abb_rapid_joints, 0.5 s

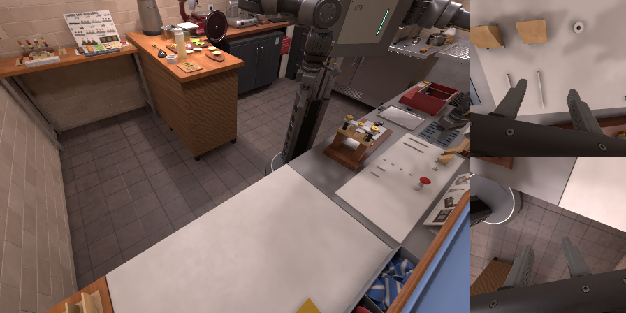R joints 112 54 -111 124 -80 9 96, 432 -349 1182, 0 0 -100, 89 -45 0, 42. L joints 85 44 -117 95 -60 -6 -28, 494 350 974, 0 -1 -100, 20 -98 1, 60. Torso joints 934. Base. Camera 1112 -696 1580, -70 8 -71, 10 99 0
T_ROB_R: MoveAbsJ [112.2,53.5,-111.4,124.4,-79.7,8.8,95.7], vmax, fine, tool0;
T_ROB_R: g_MoveTo 41.5;
T_ROB_L: MoveAbsJ [84.6,43.7,-116.5,95.3,-60.0,-6.1,-27.9], vmax, fine, tool0;
T_ROB_L: g_MoveTo 59.6;
Set_torso [933.8];
Set_base [0.0,0.0,0.0];

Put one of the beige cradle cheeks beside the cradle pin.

T_ROB_R: MoveAbsJ [112.3,53.6,-111.4,124.5,-79.8,8.9,95.8], vmax, fine, tool0;
T_ROB_L: MoveAbsJ [80.6,41.1,-114.7,74.3,-58.1,1.1,-25.1], vmax, fine, tool0;
Set_base [-0.1,0.0,0.0];
